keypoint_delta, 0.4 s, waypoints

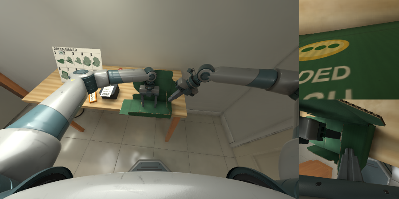R 136 522 406, -51 86 5, 86 51 -7, 0. L -4 630 433, -2 98 -20, 100 0 -8, 80. Base. Head 0 52. Camera 1467, 0 79 61, 100 0 0

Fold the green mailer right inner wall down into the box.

R499502502489493499515508497 L497510471510504552501504553 B500500500 E500500
